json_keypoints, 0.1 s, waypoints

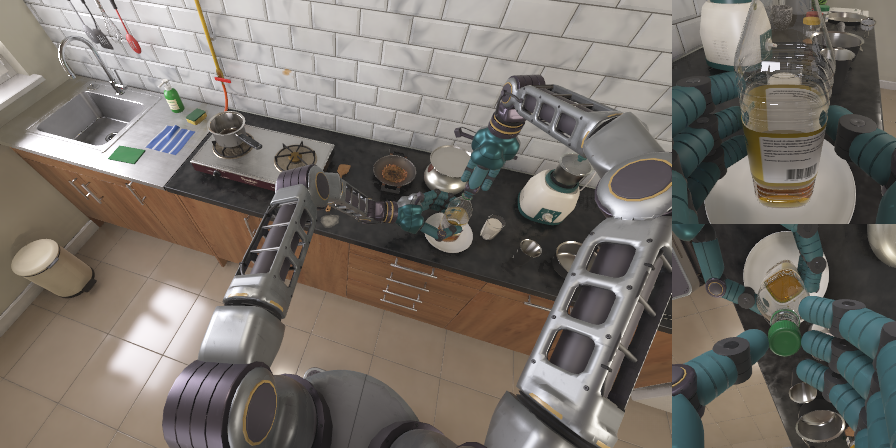R 873 -191 318, 0 0 -100, 97 -25 0, 33, tips 0 -31 232, 37 26 234, 0 31 235, -37 26 234. L 871 -177 126, 32 -93 -16, -94 -33 0, 73, tips 0 52 232, 37 -49 234, 0 -49 235, -37 -49 234. Camera 49 22 1136, 53 18 -83, 32 -95 0
{"right": {"points": [872.9, -190.7, 438.2, 847.7, -184.4, 318.1, 898.8, -197.9, 318.3], "thumb": [0.0, -30.7, 232.0], "index": [36.8, 26.4, 233.9], "middle": [0.0, 30.5, 234.8], "ring": [-36.8, 26.5, 233.9]}, "left": {"points": [832.4, -65.6, 145.4, 827.3, -192.7, 125.8, 915.0, -162.2, 125.6], "thumb": [0.0, 51.7, 231.6], "index": [36.8, -49.2, 234.5], "middle": [0.0, -49.4, 234.8], "ring": [-36.8, -48.9, 234.3]}}

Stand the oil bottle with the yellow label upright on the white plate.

{"right": {"points": [872.9, -190.8, 438.3, 855.2, -186.6, 318.3, 891.3, -196.0, 318.4], "thumb": [0.0, -28.6, 231.5], "index": [36.9, 26.3, 233.7], "middle": [0.0, 26.8, 234.2], "ring": [-36.9, 26.3, 233.7]}, "left": {"points": [832.2, -65.1, 145.4, 833.9, -189.8, 125.8, 907.9, -164.2, 125.6], "thumb": [0.0, 26.9, 225.5], "index": [36.9, -35.4, 231.6], "middle": [0.0, -34.6, 231.9], "ring": [-36.9, -35.1, 231.5]}}
